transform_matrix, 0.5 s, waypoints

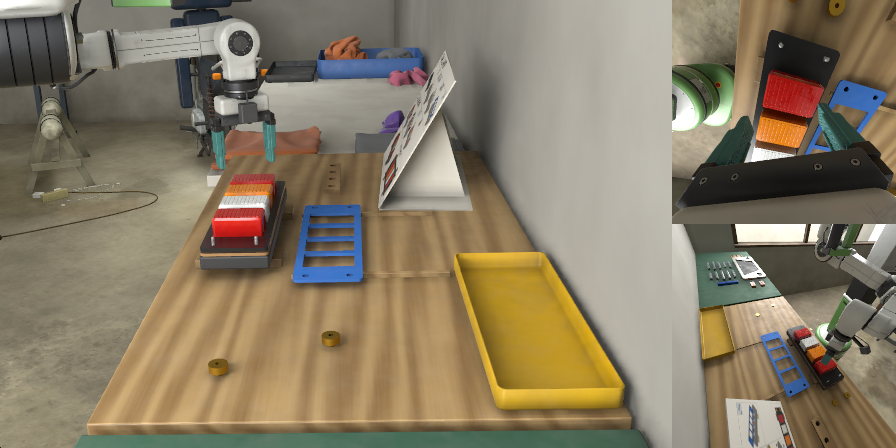R 461 460 133, 0 1 -100, 81 59 1, 89. Base. Camera 937 -939 533, -20 92 -35, 98 20 -3
matrix: -0.591 0.806 0.004 0.461 0.806 0.591 0.007 0.460 0.003 0.007 -1.000 0.133; gripper: 0.089
base: 0.000 0.000 0.000

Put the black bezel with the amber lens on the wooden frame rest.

matrix: -0.185 0.983 0.005 0.479 0.983 0.185 0.003 0.413 0.002 0.006 -1.000 0.112; gripper: 0.093
